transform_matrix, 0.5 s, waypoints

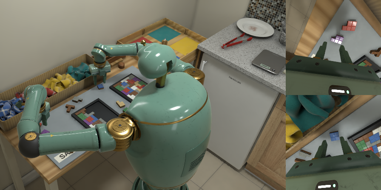R 604 -105 58, 0 1 -100, -37 -93 -1, 43. L 509 339 86, 0 0 -100, 40 -92 0, 42. Base. Camera -439 812 1215, 46 -59 -67, -73 -67 9
right matrix: 0.930 -0.366 -0.001 0.604 -0.366 -0.930 0.009 -0.105 -0.004 -0.008 -1.000 0.058; gripper: 0.043
left matrix: 0.916 0.402 -0.003 0.509 0.402 -0.916 0.003 0.339 -0.001 -0.004 -1.000 0.086; gripper: 0.042
base: 0.000 0.000 0.000

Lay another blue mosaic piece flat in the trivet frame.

right matrix: 0.928 -0.371 0.000 0.605 -0.371 -0.928 0.003 -0.113 -0.001 -0.003 -1.000 0.046; gripper: 0.040
left matrix: 0.916 0.401 -0.003 0.509 0.401 -0.916 0.003 0.339 -0.001 -0.004 -1.000 0.087
